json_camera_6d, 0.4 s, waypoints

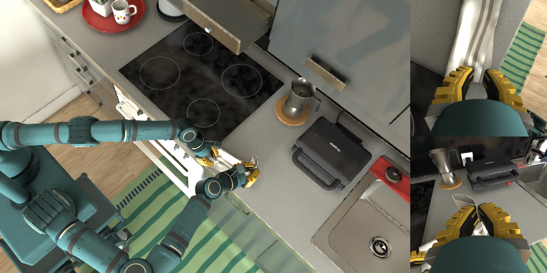R 168 119 1265, 80 -25 54, 53 73 -44, 1. L 24 85 1412, 47 55 69, -46 82 -35, 18. Camera 2226, 3 -45 -89
{"right": {"position": [0.168, 0.119, 1.265], "rotation": [0.281, -0.640, -0.715, 0.526, 0.726, -0.443], "gripper": 0.001}, "left": {"position": [0.024, 0.085, 1.412], "rotation": [0.757, 0.153, -0.635, -0.456, 0.820, -0.346], "gripper": 0.018}}

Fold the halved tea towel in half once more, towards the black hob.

{"right": {"position": [0.168, 0.119, 1.265], "rotation": [0.272, -0.652, -0.708, 0.531, 0.715, -0.454], "gripper": 0.002}, "left": {"position": [0.024, 0.085, 1.412], "rotation": [0.760, 0.144, -0.634, -0.450, 0.820, -0.353], "gripper": 0.017}}
